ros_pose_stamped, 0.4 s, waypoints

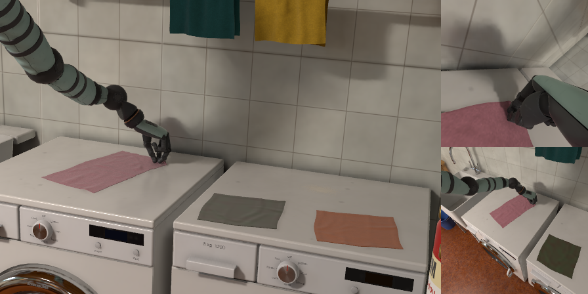R 625 -178 16, 5 -9 -100, 49 -87 10, 0, tips 14 39 125, 21 51 126, 5 53 125, -11 40 66, -27 38 60. Base. Camera -1183 -929 621, 92 28 -28, 30 -95 5
pose: {position: {x: 0.6247, y: -0.1780, z: 0.0162}, orientation: {x: 0.966, y: 0.255, z: 0.014, w: 0.048}}
gripper: {position: 0.0000}
thumb: {thumb_x: 0.0142, thumb_y: 0.0395, thumb_z: 0.1248}
index: {index_x: 0.0207, index_y: 0.0506, index_z: 0.1256}
middle: {middle_x: 0.0050, middle_y: 0.0531, middle_z: 0.1252}
ring: {ring_x: -0.0113, ring_y: 0.0400, ring_z: 0.0663}
little: {little_x: -0.0270, little_y: 0.0376, little_z: 0.0597}
base: {forward: 0.0000, left: 0.0000, turn_left: 0.000}

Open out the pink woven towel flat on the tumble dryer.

pose: {position: {x: 0.6259, y: -0.1845, z: 0.0134}, orientation: {x: 0.965, y: 0.259, z: 0.010, w: 0.034}}
gripper: {position: 0.0034}
thumb: {thumb_x: 0.0155, thumb_y: 0.0388, thumb_z: 0.1230}
index: {index_x: 0.0217, index_y: 0.0563, index_z: 0.1255}
middle: {middle_x: 0.0050, middle_y: 0.0557, middle_z: 0.1251}
ring: {ring_x: -0.0113, ring_y: 0.0393, ring_z: 0.0663}
little: {little_x: -0.0270, little_y: 0.0375, little_z: 0.0590}
base: {forward: 0.0001, left: -0.0001, turn_left: 0.000}
